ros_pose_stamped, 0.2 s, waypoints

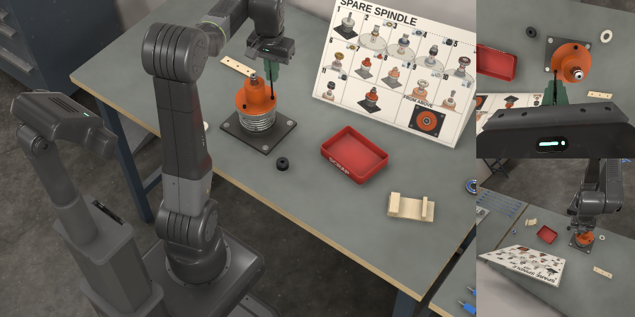R 492 89 201, -1 0 -100, -23 97 0, 4. Base. Camera -405 -671 1349, 43 45 -78, 64 -77 -9
pose: {position: {x: 0.4924, y: 0.0888, z: 0.2015}, orientation: {x: 0.115, y: -0.993, z: 0.000, w: 0.005}}
gripper: {position: 0.0044}
base: {forward: 0.0000, left: 0.0000, turn_left: 0.000}

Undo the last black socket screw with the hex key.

pose: {position: {x: 0.4906, y: 0.0847, z: 0.2015}, orientation: {x: -0.357, y: -0.934, z: -0.002, w: 0.006}}
gripper: {position: 0.0002}
base: {forward: 0.0001, left: 0.0000, turn_left: 0.000}
